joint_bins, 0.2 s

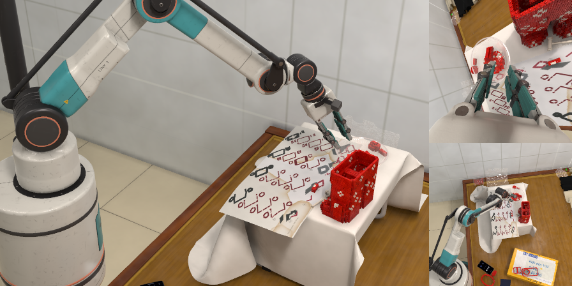R joints -4 47 131 -8 61 89, 849 24 404, 48 -9 -87, -87 -15 -47, 30. Torso joints 7. Camera 121 -1487 1449, 19 82 -55, 97 -24 -1

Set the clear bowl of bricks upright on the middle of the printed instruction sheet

131 123 142 142 117 136 64 128
